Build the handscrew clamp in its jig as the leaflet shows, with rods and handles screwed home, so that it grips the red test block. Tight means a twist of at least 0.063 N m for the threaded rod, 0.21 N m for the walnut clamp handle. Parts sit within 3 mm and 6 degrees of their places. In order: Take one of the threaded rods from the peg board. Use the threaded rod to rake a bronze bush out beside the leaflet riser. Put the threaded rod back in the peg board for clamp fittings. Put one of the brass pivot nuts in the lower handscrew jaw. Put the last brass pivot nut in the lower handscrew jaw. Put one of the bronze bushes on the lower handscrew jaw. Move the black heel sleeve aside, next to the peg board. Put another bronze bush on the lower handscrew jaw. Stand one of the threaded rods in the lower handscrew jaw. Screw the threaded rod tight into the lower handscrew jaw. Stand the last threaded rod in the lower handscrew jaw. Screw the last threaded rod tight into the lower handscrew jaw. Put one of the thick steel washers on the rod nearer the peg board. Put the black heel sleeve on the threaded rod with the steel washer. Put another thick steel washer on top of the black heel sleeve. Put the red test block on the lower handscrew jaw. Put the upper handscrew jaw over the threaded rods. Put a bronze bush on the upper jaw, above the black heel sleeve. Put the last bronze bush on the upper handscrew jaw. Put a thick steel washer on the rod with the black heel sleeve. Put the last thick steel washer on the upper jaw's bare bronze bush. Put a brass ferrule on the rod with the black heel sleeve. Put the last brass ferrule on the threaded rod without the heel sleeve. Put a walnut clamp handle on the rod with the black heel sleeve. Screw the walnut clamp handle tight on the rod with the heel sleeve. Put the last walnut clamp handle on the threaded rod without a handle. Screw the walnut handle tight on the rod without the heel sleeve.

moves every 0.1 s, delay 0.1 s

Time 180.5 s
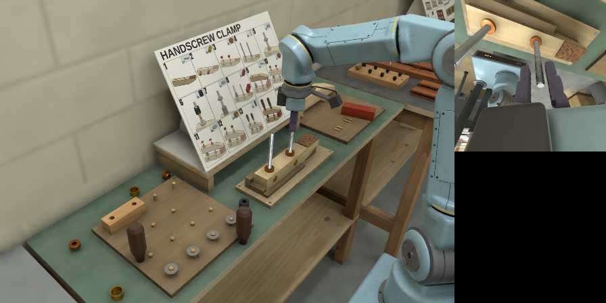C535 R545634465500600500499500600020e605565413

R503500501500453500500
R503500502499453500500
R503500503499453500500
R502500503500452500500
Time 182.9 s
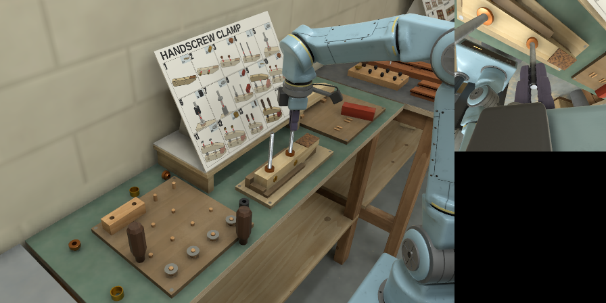C535 R545634467500600501514499599008e604565413

R497500499499549500500
R497500499499549500500
R497500499499550500500
R497500499499549500500
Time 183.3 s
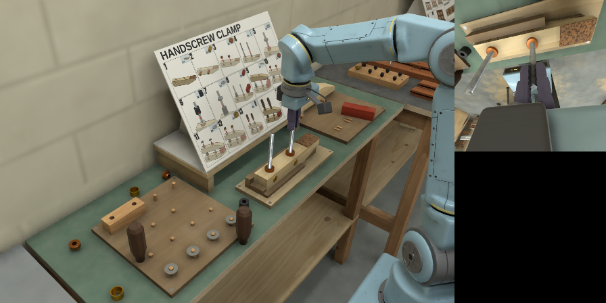C535 R544634467500600501572500569008e603565413

R498500500499550500500e500501504
R498501500499550500500
R498501500499549501500
R498501500499549500500
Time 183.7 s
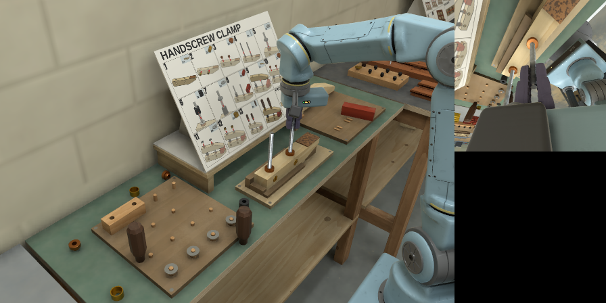C535 R544634468500600501600500501008e603566413

R499501500499550500500
R499501500499550501500
R499501500500550501500
R499500500499550501500
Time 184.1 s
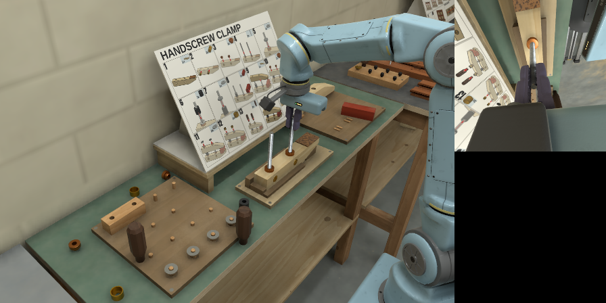C535 R544634469500600501574500432008e602566413

R500501500499550501500
R500500500500550501500
R500500499500550500500
R500500499500549500500
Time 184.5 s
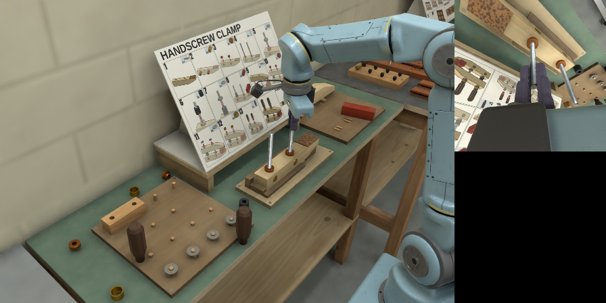C535 R544634469500600500506500400008e601566412

R501500499500549501500
R501500499500537501500
R500500499500516501500
hold
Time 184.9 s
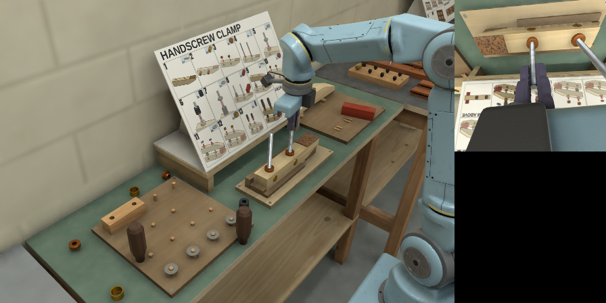C535 R545634469500600500442500418008e601565411

hold
R499499499500500500514
R499499499500500500505
hold
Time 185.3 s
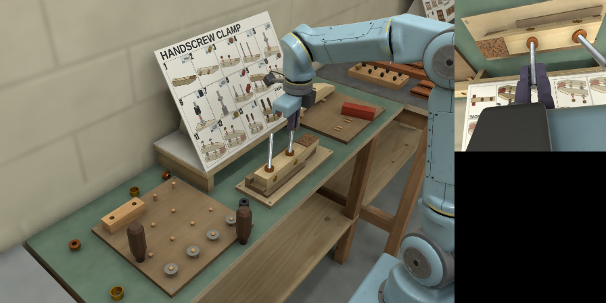C535 R545634469500600500440500420009e601565411

hold
R499500500499499500507
R500500501
R501500502
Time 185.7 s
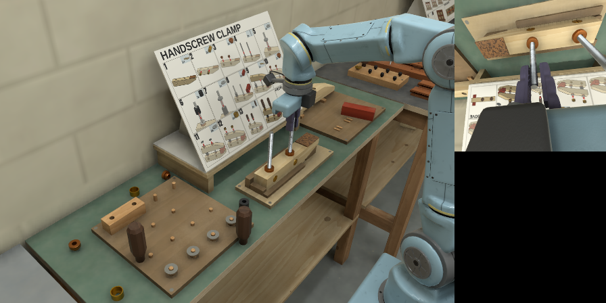C535 R545634469500600500440500420015e601565411

R500499502500487501500
R498500503500467501500
R497500501500454500500
R496500500500450500500e502501506
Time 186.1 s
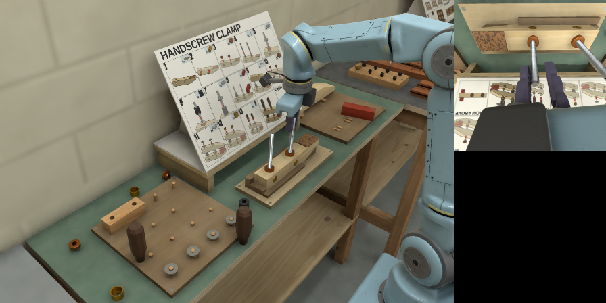C535 R545634470500600500460500408020e601566412

R496500499500451500500
R497501500500450500500
R496500498500448500500
R496500497500448500500
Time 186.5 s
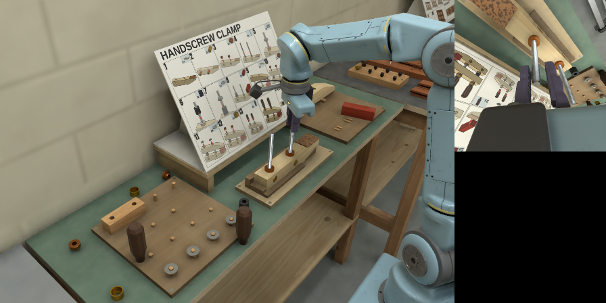C535 R543634470500600500544500410020e601566414

R497500496500449500500
R499500496500449500500
R500500496500450500500
R499500496500450500500
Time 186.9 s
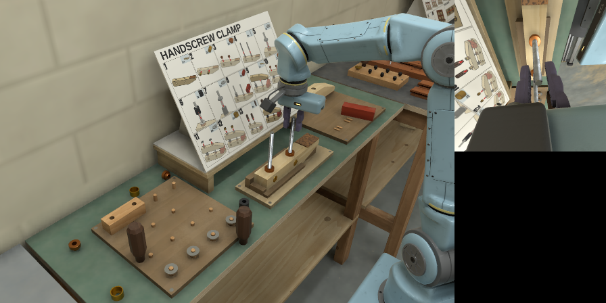C535 R542634468500600500591500458020e602566414

R500500496500450500500e504500502
R501500496500451500500
R503500497500452500500
R502500497500451500500
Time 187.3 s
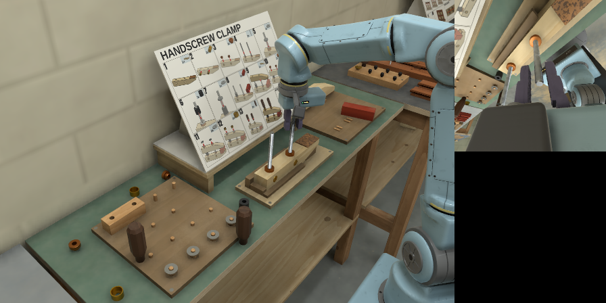C535 R542634467500600500595500532020e603566414

R503500497500450500500
R504501498500452500500
R504500499500452500500
R503500500500452500500
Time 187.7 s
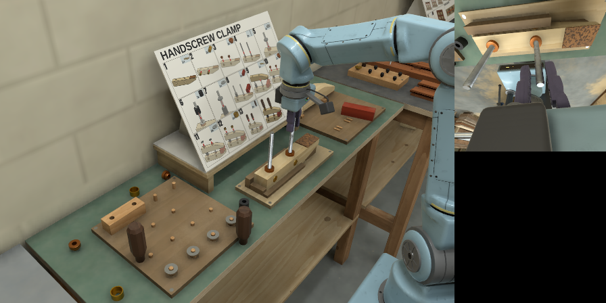C535 R544634465500600500548500588020e604565413

R504500500500452500500
R504500500500453500500
R504500501500453500500e505500503
R503500503500451500500
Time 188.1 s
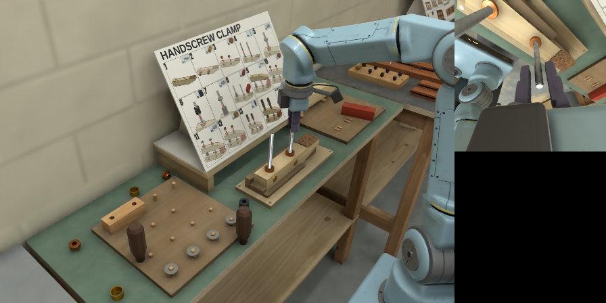C535 R545634465500600500477500597020e605565412

R503500504499451500500
R502500503499451500500
R502500503500451500500
R501500503500451501500
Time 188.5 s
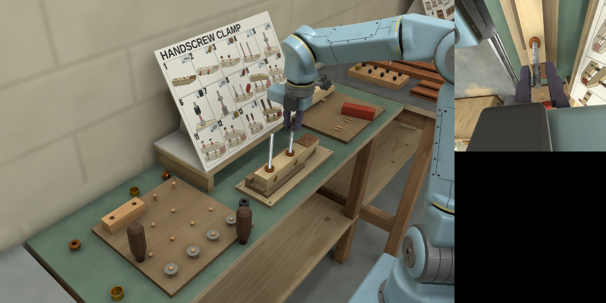C535 R547634467500600500417500556020e607565414

R500500504499455500497
R498500503499471500507
R496500501500490500482
R497500500
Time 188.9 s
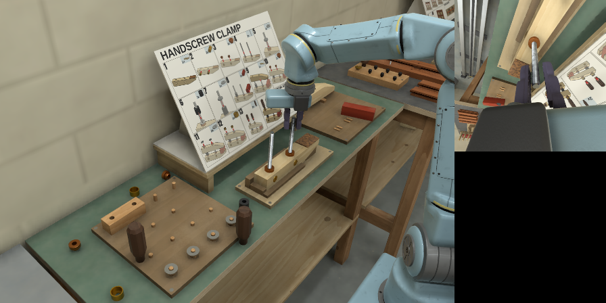C535 R546634468500600500400500496017e608566417

hold
hold
R499500499500504500500
R500500498500522500500
